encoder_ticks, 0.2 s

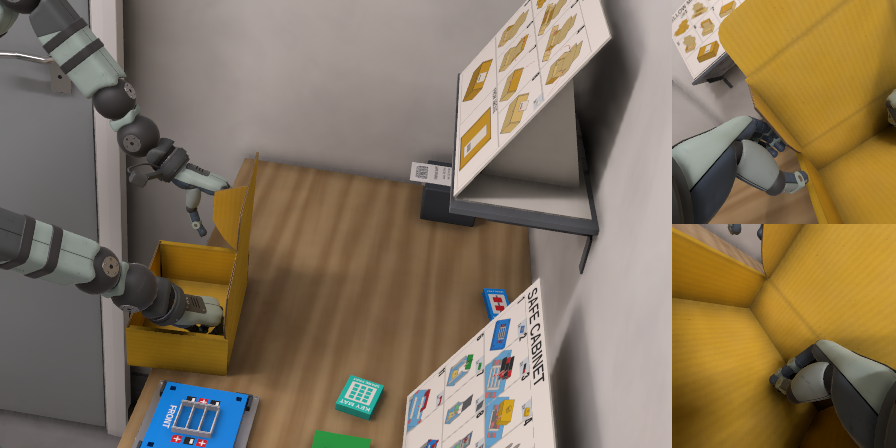R joints 109 7 35 73 3 -4 -32, 637 10 794, 2 25 -97, 87 48 14, 0, tips 11 40 102, 17 39 104, 3 37 102, -10 38 100. L joints 141 4 6 106 1 20 12, 621 166 901, 31 -23 -92, -94 -17 -28, 39, tips 12 -13 104, 17 -64 105, 3 -66 105, -10 -66 102. Torso joints 614. Base. Camera 905 -1167 1812, -5 84 -54, 99 13 10
3290,2122,2444,2879,2080,2006,1688,0,11,40,102,17,39,104,3,37,102,-10,38,100,3648,2095,2113,3250,2060,2275,2182,39,12,-13,104,17,-64,105,3,-66,105,-10,-66,102,614,0,0,2048

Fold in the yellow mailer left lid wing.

3277,2123,2442,2873,2076,2003,1687,0,16,62,88,16,24,97,4,34,101,-11,43,102,3637,2050,2119,3252,2083,2340,2162,39,12,-13,104,19,-63,106,3,-66,105,-10,-66,102,614,0,0,2048
